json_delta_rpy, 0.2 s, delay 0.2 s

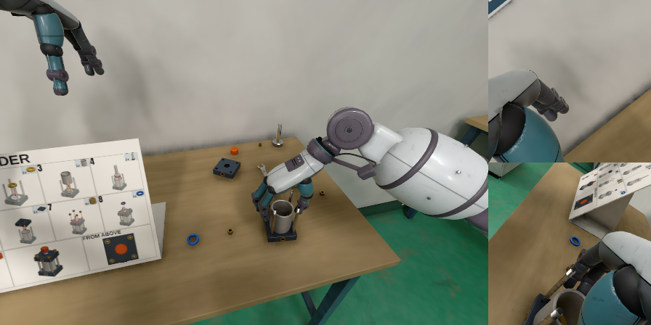R 572 -138 937, 0 0 -100, 0 100 0, 66, tips 21 14 153, 34 101 154, 9 101 155. L 742 306 1233, 0 0 -100, -100 0 0, 119, tips 21 14 152, 30 -130 154, 6 -130 154. Base. Camera 234 -8 1364, 79 -7 -61, -9 -100 0

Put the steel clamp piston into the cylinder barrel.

{"right": {"position": {"x": 2.0, "y": -0.4, "z": 37.6}}}
